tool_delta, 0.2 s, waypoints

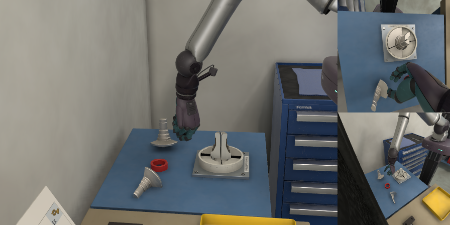R 13 597 1353, -45 69 56, 43 72 -54, 24, tips 15 28 124, 23 66 126, 6 68 126, -10 40 66, -22 39 60. Base. Camera 690, -1 37 93, 100 3 0

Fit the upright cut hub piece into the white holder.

R499479490492524525499t500500500i500500500m500498499r500500500l500500500 B500500500
